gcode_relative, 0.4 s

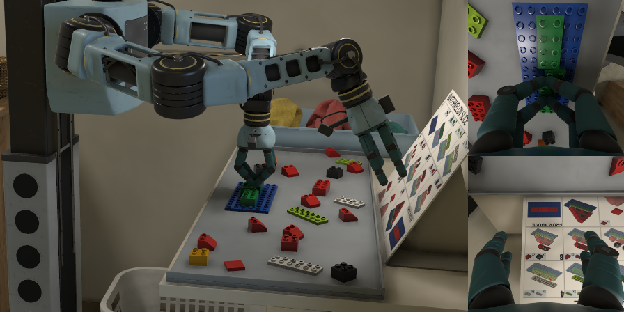R 663 -248 176, 48 0 -88, 0 100 0, 112, tips 19 -66 131, 19 66 131, -19 66 131, -19 -66 131. L 387 22 48, 1 6 -100, -100 2 -1, 0, tips 18 5 127, 19 -5 128, -19 -4 128, -19 6 128. Base. Camera 552 -1675 559, -12 96 -26, 99 13 3

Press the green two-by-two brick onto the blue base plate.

T2 G91 G1 X-0.6 Y-0.2 Z5.4 A0.0 B0.0 C0.0 S4.3
T2 M100 (thumb) -0.1 9.5 5.4
T2 M100 (index) 0.0 -16.0 7.7
T2 M100 (middle) 0.0 -16.3 7.6
T2 M100 (ring) 0.0 15.7 7.4
